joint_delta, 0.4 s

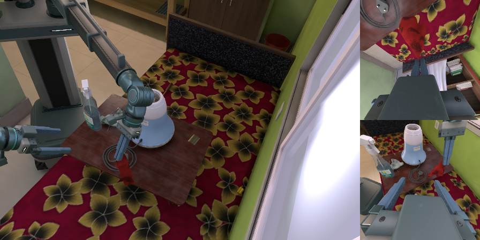R joints -8 217 237 51 -98 -96, 842 124 501, -24 75 -62, 96 30 -1, 80. L joints 16 207 212 29 -80 96, 911 296 443, 29 -41 -86, 90 43 10, 2. Torso joints 701. Camera 1436 264 1245, -60 28 -75, 31 94 10

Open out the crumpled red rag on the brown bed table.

R500500500499500500500 L498496496562552616498
